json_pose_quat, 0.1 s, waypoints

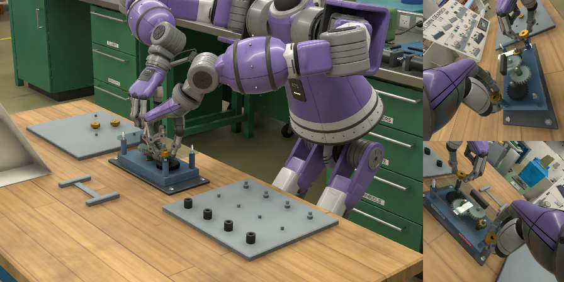R 475 -89 94, -1 0 -100, 96 28 -1, 17, tips 14 30 124, 24 64 125, 6 62 124, -10 43 56. L 551 90 94, 1 1 -100, -44 90 0, 18, tips 17 -30 124, 24 -63 125, 6 -63 125, -10 -42 57. Base. Camera 1408 1311 662, -59 -73 -34, -78 63 1
{"right": {"position": [0.475, -0.089, 0.094], "rotation": [0.002, -0.599, -0.801, 0.002], "gripper": 0.017, "thumb": [0.014, 0.030, 0.124], "index": [0.024, 0.064, 0.125], "middle": [0.006, 0.062, 0.124], "ring": [-0.010, 0.043, 0.056]}, "left": {"position": [0.551, 0.090, 0.094], "rotation": [0.004, -0.228, 0.974, 0.003], "gripper": 0.018, "thumb": [0.017, -0.030, 0.124], "index": [0.024, -0.063, 0.125], "middle": [0.006, -0.063, 0.125], "ring": [-0.010, -0.042, 0.057]}, "base": [0.000, 0.000, 0.000]}

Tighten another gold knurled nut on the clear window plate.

{"right": {"position": [0.475, -0.086, 0.094], "rotation": [-0.002, -0.741, -0.671, 0.002], "gripper": 0.003, "thumb": [0.020, 0.047, 0.118], "index": [0.023, 0.056, 0.123], "middle": [0.006, 0.055, 0.122]}, "left": {"position": [0.550, 0.090, 0.094], "rotation": [0.005, -0.038, 0.999, 0.002], "gripper": 0.004, "thumb": [0.014, -0.046, 0.119], "index": [0.022, -0.056, 0.123], "middle": [0.006, -0.056, 0.122]}}
